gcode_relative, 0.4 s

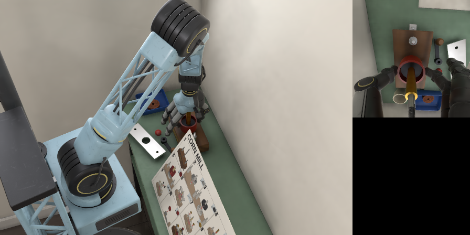R 531 203 97, 0 2 -100, -98 19 0, 62, tips 0 -44 176, 30 96 176, 0 42 178, -30 94 176. Camera -52 -772 1482, 30 56 -77, 88 -48 -1

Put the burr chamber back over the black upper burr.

G91 G1 X-0.5 Y0.5 Z-7.9 A0.0 B0.0 C0.0 S47.5
